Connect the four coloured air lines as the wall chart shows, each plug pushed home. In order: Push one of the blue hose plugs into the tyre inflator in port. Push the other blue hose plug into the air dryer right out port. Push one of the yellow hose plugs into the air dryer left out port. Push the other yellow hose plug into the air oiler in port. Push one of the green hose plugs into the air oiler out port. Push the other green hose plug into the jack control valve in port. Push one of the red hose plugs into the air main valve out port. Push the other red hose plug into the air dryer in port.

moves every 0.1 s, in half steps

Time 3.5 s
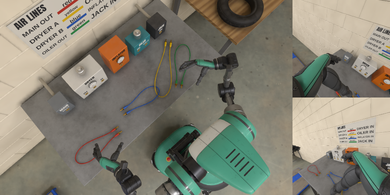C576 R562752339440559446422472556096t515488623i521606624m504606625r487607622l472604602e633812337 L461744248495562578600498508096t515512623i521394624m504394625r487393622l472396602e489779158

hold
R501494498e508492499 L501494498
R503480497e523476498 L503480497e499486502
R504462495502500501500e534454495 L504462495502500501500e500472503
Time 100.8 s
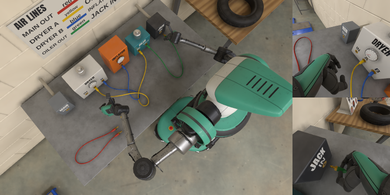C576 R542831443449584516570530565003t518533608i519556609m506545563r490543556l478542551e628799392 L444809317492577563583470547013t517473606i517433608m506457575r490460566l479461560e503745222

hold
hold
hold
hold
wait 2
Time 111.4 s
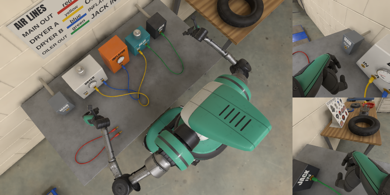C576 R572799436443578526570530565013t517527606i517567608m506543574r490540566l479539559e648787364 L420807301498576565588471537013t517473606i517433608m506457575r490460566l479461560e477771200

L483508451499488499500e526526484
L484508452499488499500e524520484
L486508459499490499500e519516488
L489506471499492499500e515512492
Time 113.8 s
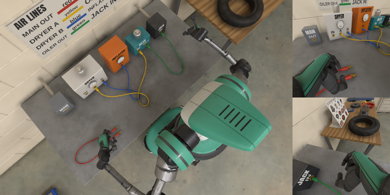C576 R572799436443578526570530565013t517527606i517567608m506543574r490540566l479539559e648787364 L452827265542585533562500421012t517473606i517433608m506457575r490460566l479461560e512779179

L511522494500502500500
hold
hold
hold
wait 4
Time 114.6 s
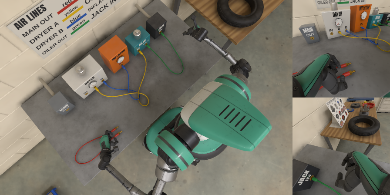C576 R572799436443578526570530565013t517527606i517567608m506543574r490540566l479539559e648787364 L453830265542585532561500421012t517473606i517433608m506457575r490460566l479461560e513779179

L506506500
L510514501
L513522504500502500500
L513524507
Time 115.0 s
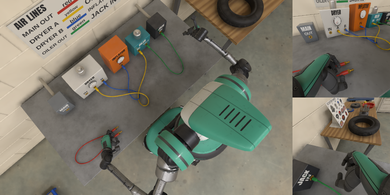C576 R572799436443578526570530565013t517527606i517567608m506543574r490540566l479539559e648787364 L455833265542585532560500420012t517473606i517433608m506457575r490460566l479461560e514780179

L512522508
L510518507
L509514503
L511512500
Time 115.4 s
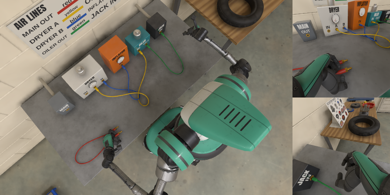C576 R572799436443578526570530565013t517527606i517567608m506543574r490540566l479539559e648787364 L457837266542585532560500420012t517473606i517433608m506457575r490460566l479461560e515781180

L510510498
L508508500
L502506504
L496504510
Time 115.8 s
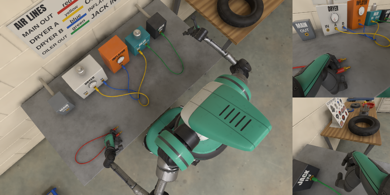C576 R572799436443578526570530565013t517527606i517567608m506543574r490540566l479539559e648787364 L459838267542585532560500420012t517473606i517433608m506457575r490460566l479461560e516782180

L495508509
L499510504
L501508501
hold
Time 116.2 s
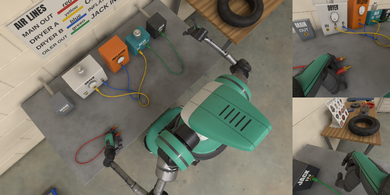C576 R572799436443578526570530565013t517527606i517567608m506543574r490540566l479539559e648787364 L458839268542585532560500420012t517473606i517433608m506457574r490460566l479461560e515782181

Lm500499501
hold
L500502500
hold
